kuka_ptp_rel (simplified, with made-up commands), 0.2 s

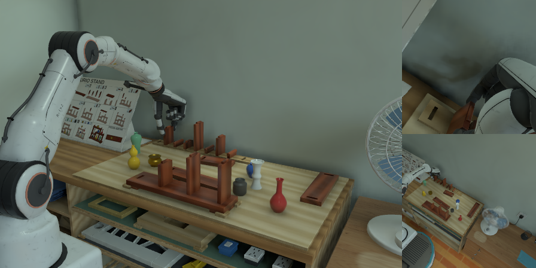R joints -15 36 73 -28 38 18, 832 185 83, 7 0 -100, 100 -1 7, 29, tips 21 31 176, 21 102 178, 9 62 94, -14 58 84, -30 58 76. Torso joints 405. Base. Camera -319 -694 475, 82 51 -28, 53 -85 0

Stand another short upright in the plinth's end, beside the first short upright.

PTP_REL {A1 -0.02, A2 -0.34, A3 -0.73, A4 0.16, A5 1.19, A6 -0.90}
GRIP(14.4)
SET_middle({middle_x 0.0, middle_y 0.0, middle_z -1.8})
SET_ring({ring_x 0.1, ring_y 0.3, ring_z -1.2})
SET_little({little_x -0.3, little_y 0.5, little_z -1.4})
